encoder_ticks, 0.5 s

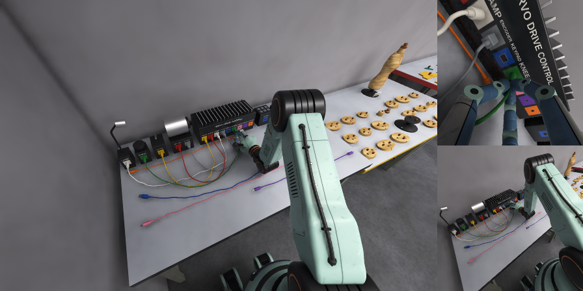R joints 21 53 111 -26 -74 63, 614 -153 47, 98 5 -17, 14 -83 54, 2, tips 0 -9 147, 8 4 147, -8 4 147. Torso joints 255. Base. Camera 46 181 681, 62 -24 -75, -37 -93 0
2292,2648,3311,1757,1205,2765,2,0,-9,147,8,4,147,-8,4,147,255,0,0,2048

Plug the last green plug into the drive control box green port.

2290,2650,3299,1758,1214,2769,0,0,-7,146,7,4,147,-7,4,146,255,0,0,2048
